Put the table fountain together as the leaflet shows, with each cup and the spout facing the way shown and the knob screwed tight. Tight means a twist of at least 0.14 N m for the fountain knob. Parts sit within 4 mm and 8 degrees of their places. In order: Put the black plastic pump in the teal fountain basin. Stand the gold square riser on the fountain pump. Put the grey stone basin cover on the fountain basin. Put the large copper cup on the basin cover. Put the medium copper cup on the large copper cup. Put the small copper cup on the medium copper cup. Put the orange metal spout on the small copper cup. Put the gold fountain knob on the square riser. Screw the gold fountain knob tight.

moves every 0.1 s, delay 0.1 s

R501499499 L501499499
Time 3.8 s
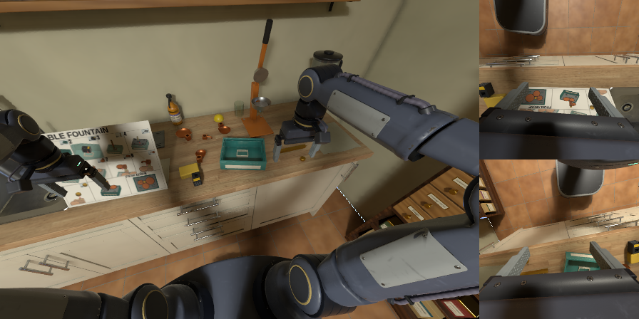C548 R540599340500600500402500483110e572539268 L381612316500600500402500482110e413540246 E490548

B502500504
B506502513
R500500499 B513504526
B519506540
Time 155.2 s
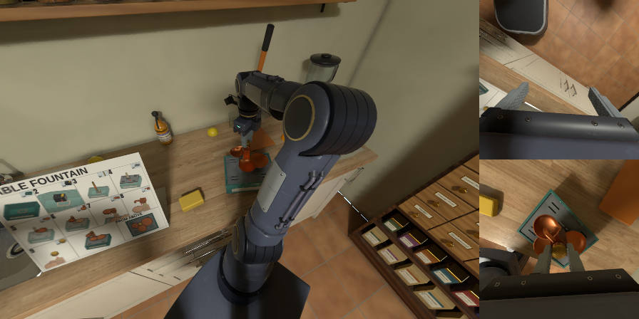C548 R507610373500600500564501576027e529533300 L355608213500600500441500419110e427536184 E446548

R501499500500523500500
hold
hold
hold
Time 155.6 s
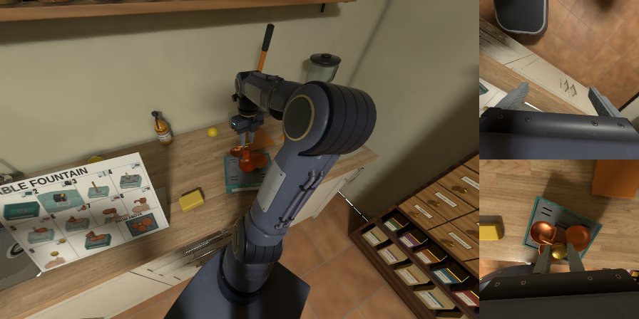C548 R507610373500600500583501556027e529533300 L355608213500600500441500419110e427536184 E446548

R501499499501500500514
R501499499501500500511
hold
hold
hold
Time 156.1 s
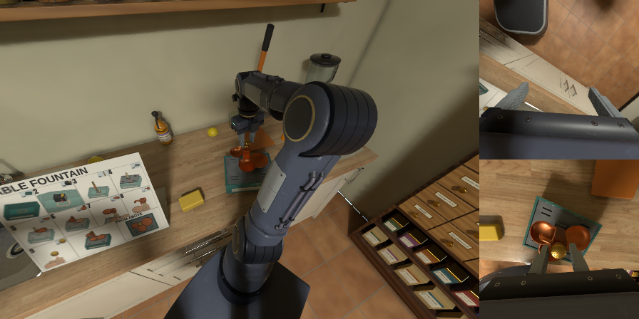C548 R507610373500600500583500556041e529533300 L355608213500600500441500419110e427536184 E446548

hold
R501500499500495500500
R501500499500485500500
R501500499500471500500
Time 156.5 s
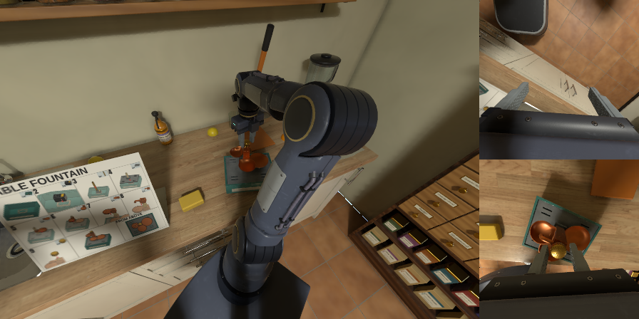C548 R507610373500600500581500558038e529533300 L355608213500600500441500419110e427536184 E446548

R500500500500458500500
R500499500500451500500
R501499500500449500500
R501499499500448500500
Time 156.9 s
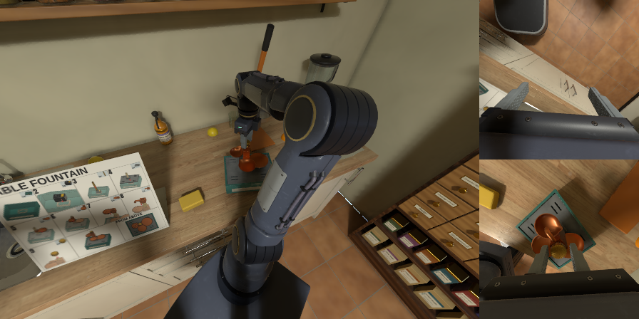C548 R506610373500600500539500592038e530533300 L355608213500600500441500419110e427536184 E446548

R501500499500448500500
R501500499500449500500
R501500499500449500500
R501500499500449500500
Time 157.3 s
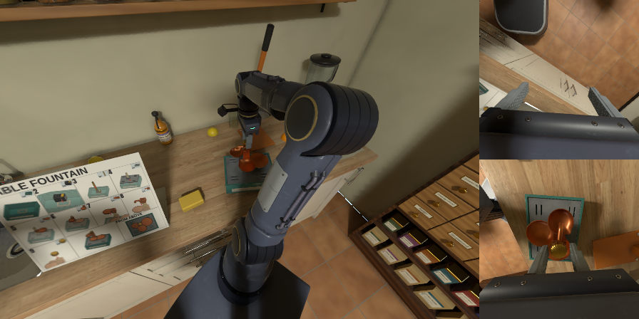C548 R506610373500600500465500594038e530533300 L355608213500600500441500419110e427536184 E446548

R501500499500448500500
R501499500500448500500
R501499500500448500500
R500499499500449500500
